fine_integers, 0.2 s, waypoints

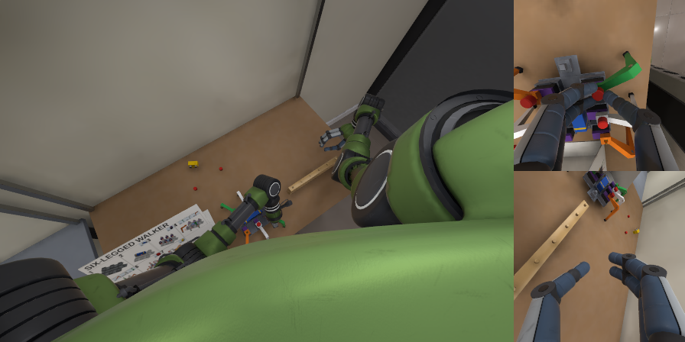R 426 -458 183, 1 81 -59, 44 53 73, 27, tips 0 -22 146, 12 21 147, -12 22 147. L 218 -126 94, 0 0 -100, -100 -4 0, 8, tips 0 14 145, 12 -11 146, -12 -11 146. Base. Camera 88 -21 1006, 36 -12 -93, -32 -95 0
42578,-45773,18347,-6064,-25706,-13075,2694,0,-2250,14565,1152,2145,14718,-1151,2163,14707,21817,-12627,9354,-22590,21798,41,785,0,1363,14517,1151,-1125,14630,-1151,-1141,14627,0,0,0

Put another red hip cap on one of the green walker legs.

42591,-45774,18343,-6063,-25706,-13074,2708,0,-2202,14508,1151,2157,14713,-1152,2174,14702,21801,-12628,9360,-22592,21793,45,0,0,1314,14468,1151,-1076,14580,-1152,-1092,14578,7,12,0
